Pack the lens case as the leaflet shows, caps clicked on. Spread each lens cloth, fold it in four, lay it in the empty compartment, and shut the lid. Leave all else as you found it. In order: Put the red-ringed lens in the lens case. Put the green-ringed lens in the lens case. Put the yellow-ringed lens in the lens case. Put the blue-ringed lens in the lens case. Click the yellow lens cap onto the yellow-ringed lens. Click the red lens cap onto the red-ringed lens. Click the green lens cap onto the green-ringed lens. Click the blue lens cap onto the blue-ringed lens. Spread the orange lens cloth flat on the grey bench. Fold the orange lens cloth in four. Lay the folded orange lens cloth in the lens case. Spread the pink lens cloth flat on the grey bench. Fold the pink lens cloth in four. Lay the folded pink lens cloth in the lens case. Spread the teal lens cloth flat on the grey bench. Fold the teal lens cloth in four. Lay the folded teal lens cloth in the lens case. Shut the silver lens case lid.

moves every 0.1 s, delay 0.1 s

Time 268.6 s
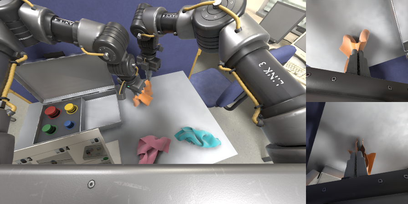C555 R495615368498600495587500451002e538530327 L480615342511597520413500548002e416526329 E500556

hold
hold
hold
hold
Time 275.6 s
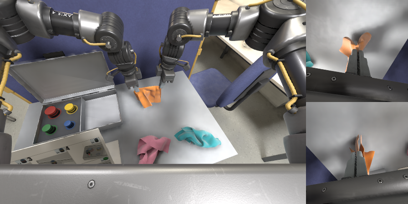C555 R512614350485599497518500402002e577531331 L481614345516599504482499598002e415524328 E500556

R507500476 L507501477499501501500
R507501476499501500500 L507501477
R508501477 L507501478500501500500
R507502479 L506502480
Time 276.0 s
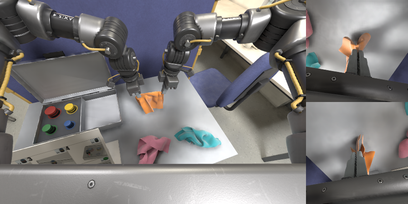C555 R514614341485599497517500402002e583531330 L484615336515599503482500598002e416524329 E500556

R506504483500501500500 L505504484500501500500
R503508492 L502508492
R500511501 L500511502
R498514511499500500500 L498514511499500500500
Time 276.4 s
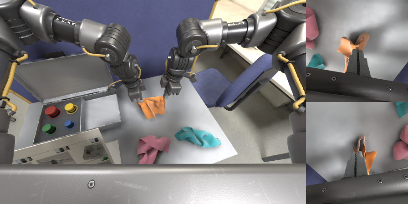C555 R516617338484599497516500401002e584534330 L485617332515599503483499599002e418526330 E500556

R497515516499500499500 L497515516
R496515518498500499500e489507503 L496515518498500499500e498511502
R496514519e489506503 L496514518498500499500e499509501
R497514518498500500500e490506502 L496515518498500500500
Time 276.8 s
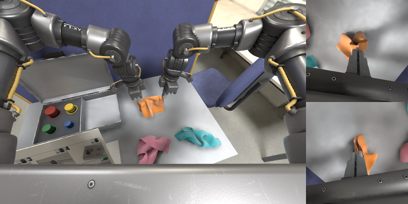C555 R515622343485599495517497401002e582536331 L484623338515599501483502599002e417530330 E500556

R497514518498500500500e490510503 L497515518498500500500
R498514519498500500500e489510503 L497515518498500500500
R498514519498500499500e487509503 L496514519498500499500
R498515518498500499500e484509502 L496516518497500499500
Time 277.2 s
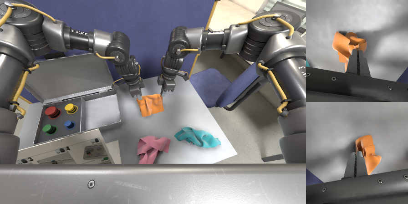C555 R513629351486599492517494402002e576541332 L483630346516599497483505598002e418535331 E500556

R497514518497501499500 L496514518497500499500
R496514518497501500500 L496514518497500500500
R497515518496500499500 L497514518497500500500
R497514518497500499500 L497514518497500499500
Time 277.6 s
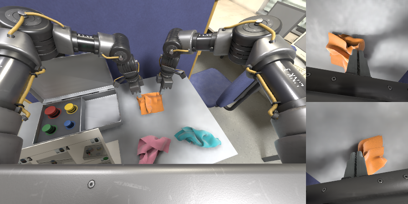C555 R512634358486598487516489402002e568544333 L481635353517598493483510598002e420539332 E500556

R497514518497500499500 L497514517497500499500
R497515518497500499500 L497514517496500499500
R497515518496500499500 L497514517496500500500
R498516518495500499500 L497514518496500500500
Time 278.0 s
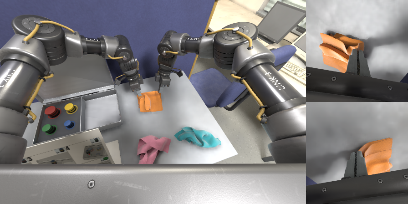C555 R511639364487598483517485403002e560548333 L480639359518598488483515597002e423543333 E500556

R498514517496500499500 L497514517496500499500
R498511513497500499500 L497511514497500499500
R498506509 L497507509498500500500
R499502505 L499503504
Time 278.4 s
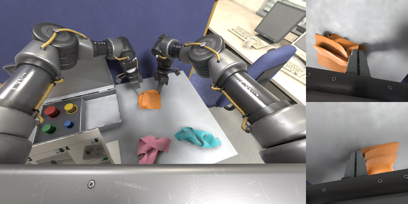C555 R510644370488597477516479404002e541556330 L479644365519597483484520597002e430548333 E500556

hold
L500501500500500500500
hold
hold
